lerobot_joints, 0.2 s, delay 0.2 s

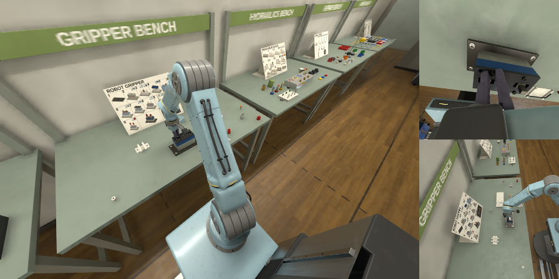R joints 15 35 10 102 -22 51 -37, 569 -67 97, 0 0 -100, 40 -92 0, 11. Torso joints 457. Base. Camera 2 135 664, 54 -42 -73, -62 -78 0
{"j1.pos": 14.8, "j2.pos": 35.5, "j3.pos": 10.4, "j4.pos": 101.7, "j5.pos": -22.2, "j6.pos": 51.1, "j7.pos": -37.2, "grip.pos": 16, "t1.pos": 457.0, "forward.pos": 0.0, "left.pos": 0.0, "turn_left.pos": 0.0}

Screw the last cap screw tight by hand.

{"j1.pos": 10.9, "j2.pos": 35.2, "j3.pos": 4.8, "j4.pos": 101.6, "j5.pos": -17.5, "j6.pos": 50.4, "j7.pos": -20.9, "grip.pos": 0, "t1.pos": 457.0, "forward.pos": 0.0, "left.pos": 0.0, "turn_left.pos": 0.0}
